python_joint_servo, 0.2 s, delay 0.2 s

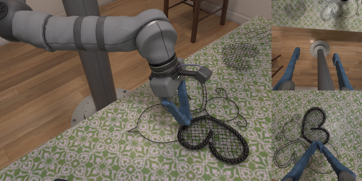R joints 56 21 -59 67 74 -86 43, 703 -140 791, 33 12 -94, 34 -94 0, 0. L joints 95 32 -86 119 -121 115 -141, 409 77 1026, 0 0 -100, -18 -98 0, 124. Camera 913 -454 1280, -55 43 -71, 67 74 -8
right.servo_j([0.980, 0.371, -1.036, 1.174, 1.287, -1.501, 0.747])
right.gripper.move(0.000)
left.servo_j([1.664, 0.553, -1.498, 2.082, -2.107, 2.007, -2.453])
left.gripper.move(0.124)

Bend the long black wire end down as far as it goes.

right.servo_j([0.969, 0.363, -1.035, 1.137, 1.273, -1.465, 0.711])
